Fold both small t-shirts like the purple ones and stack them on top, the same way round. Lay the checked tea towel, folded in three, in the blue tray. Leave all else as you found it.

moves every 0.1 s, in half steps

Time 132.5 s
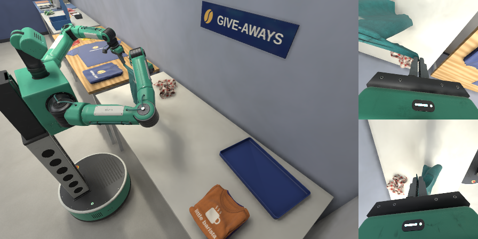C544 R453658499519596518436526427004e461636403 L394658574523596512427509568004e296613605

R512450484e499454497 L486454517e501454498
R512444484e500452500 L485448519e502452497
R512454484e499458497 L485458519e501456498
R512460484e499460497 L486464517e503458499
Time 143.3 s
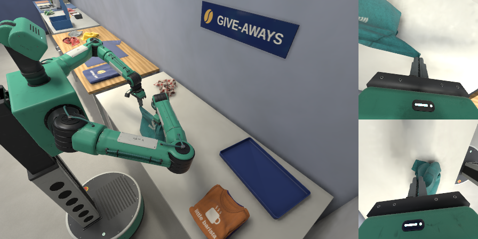C544 R478701442504600502433504426004e498643349 L430707506504600503425501567002e356621554

R515542536496498507500 L512528536496500507500
R515542536496498507500 L512526536497500505500
R515544536 L512526536498498503500
R515544536497500501500 L512524536501498503500
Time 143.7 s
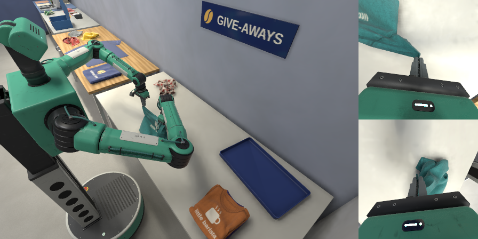C544 R481710450500600500433500426004e498647357 L434713514500600500425500567002e356624554

R515544536 L511524538
R516542534 L513522539e509508496
R516542534e494514539 L513520539
R517542537 L515520540
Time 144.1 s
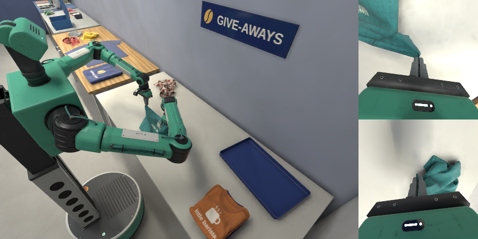C544 R485719458500600499433499426004e496651365 L437717522500600500425499567002e357626554

R516540534 L511522538
R512534529 L509520530
R508524521 L506516520
R504514512 L502508511
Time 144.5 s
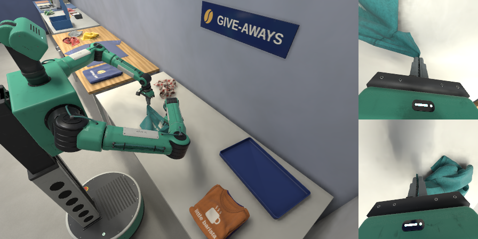C544 R488726464500600499433499426004e495654372 L439721527500600500425499567002e358629553

hold
R499500497
hold
L497500501
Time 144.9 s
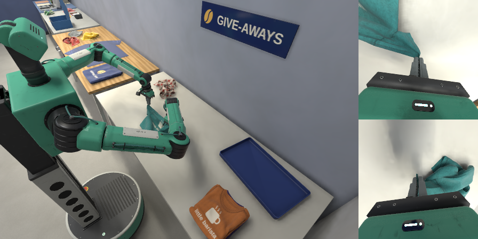C544 R488726464500600500433500426004e495654373 L439721527500600501425499567002e358629553

R499500497500498500530
hold
R498498496 L497500501500500500500
L498498499
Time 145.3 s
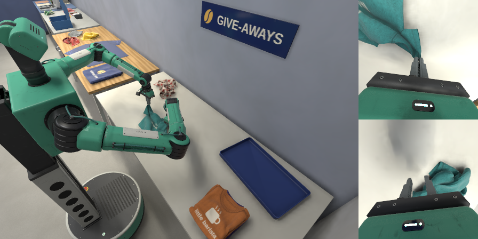C544 R488726464500600500434500425034e495654372 L439721528499600501426499567002e358629553

hold
R498498499
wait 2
R499480494
R498460489
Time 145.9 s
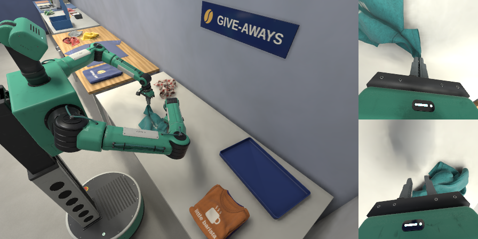C544 R488724464500600500434500425034e495653372 L439721528500600501425499567002e358629553

R494448480
R485448471
R476462463
R464480460
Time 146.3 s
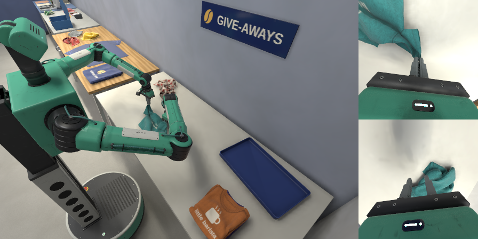C544 R485714458500600500434500425034e497649366 L439721528500600501425499567002e358629553

R453488455
R443488452
R436490447
R435494446
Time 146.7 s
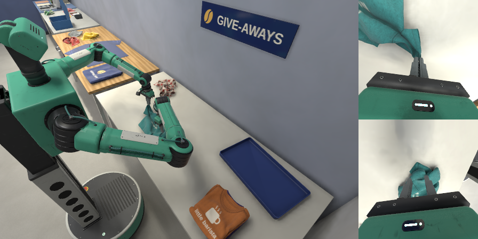C544 R474712448500600500434500425034e497649358 L439721528500600501425499567002e358629553

R440502450
R445510456
R446522458
R449530460
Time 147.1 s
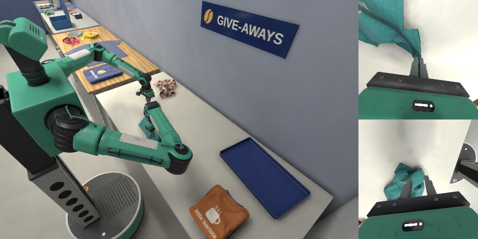C544 R461715438500600500434500425034e496651352 L439721528500600501425499567002e358629553

R457528468
R468520475
R483510486
hold
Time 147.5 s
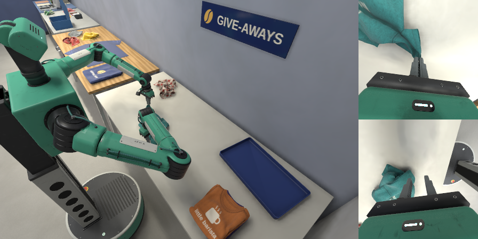C544 R455719433500600500434500425034e495655350 L439721528500600501425499567002e358629553

hold
hold
hold
R500502504505498496503
R501506513510494492500
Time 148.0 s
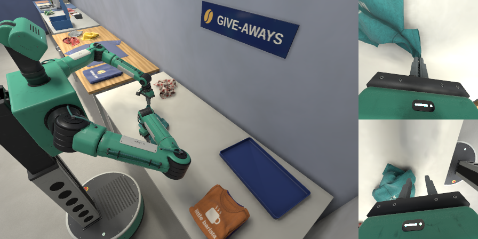C544 R455720434502600502435503424037e495655350 L439721528500600501425499567002e358629553

R500512519515490488495
R502514523521488485500
R503516521522488483500e497506493
R504518517522488483500
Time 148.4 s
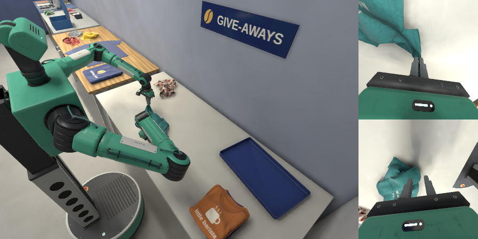C544 R456723439512598517443521421032e494657349 L439721528500600501425499567002e358629553

R504516517521488485500
R504516512518490487500
R502518508511494490500
R500520504505498496500
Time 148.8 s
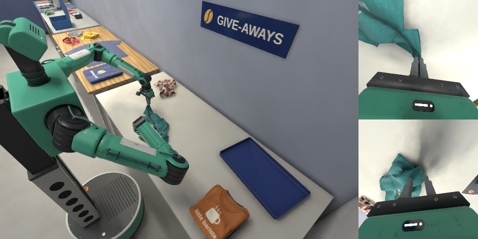C544 R457728441519594528450534420032e493659347 L439721528500600501425499567002e358629553

R501520503
R502520504
R501522503
R499522502
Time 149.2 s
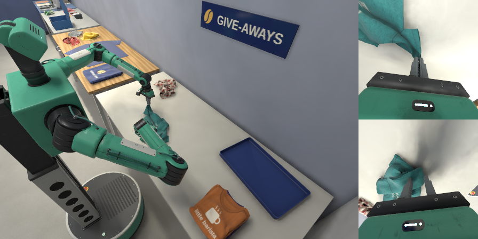C544 R457733442518594528450534420032e492662347 L439721528500600501425499567002e358629553

R497518501
R498514499
hold
hold
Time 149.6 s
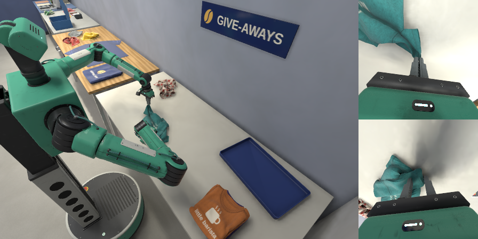C544 R457735442518594528450534420032e491663347 L439721528500600501425499567002e358629553

hold
R498498499500500500490
R498498499500500500490
R498500499500500500490
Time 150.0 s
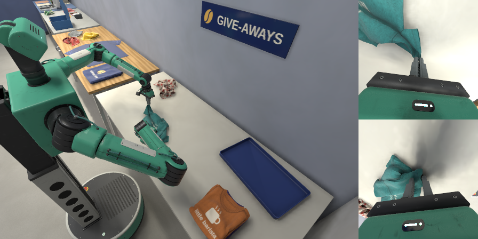C544 R457735442518594528450534420013e491663347 L439721528500600501425499567002e358629553

R498500499500500500490
R498498499500500500494
R498498499500500500494
R498498499500500500494
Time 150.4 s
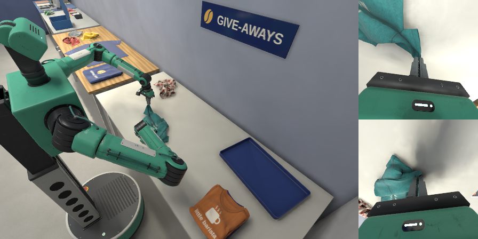C544 R457735442518594528450534420004e491663347 L439721528500600501425499567002e358629553

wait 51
R500500500
hold
hold
hold
R504482498497494498500 L499488497
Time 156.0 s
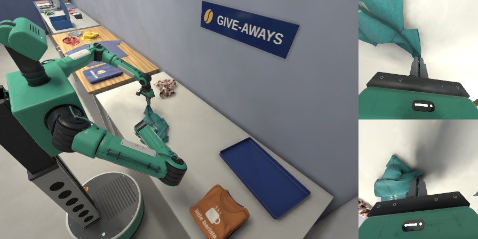C544 R457735442518594528450534420004e491663347 L439721528500600501425499567002e358629553

R512462496493488496500 L501476498
R523440493487482494500 L503462499500502500500
R530424493484476492500 L504454498500504500500
R538418493482472491500 L505448496500504500500e502470501
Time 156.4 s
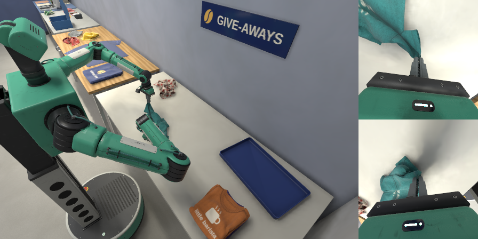C544 R462724441519596523462528412004e495654348 L440714528500600501426499568002e357626554

R540424490482472491500e520434506 L503448495
R541424491485474493500e516430501 L505446496503504499500
R541424495489474495500e512438493 L508444498502504497500
R546426499492474495500 L510442499503504495500
